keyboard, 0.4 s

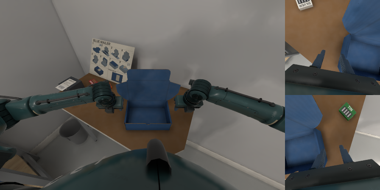R 206 459 346, 0 95 32, 100 0 -1, 45. L -146 459 347, -2 93 36, 100 1 1, 47. Base. Camera 575, 0 72 70, 100 0 0

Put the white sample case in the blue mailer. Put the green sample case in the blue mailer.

R> d86 f3 w27 q2 z27 L> a78 f2 w44 i3 q9 z38
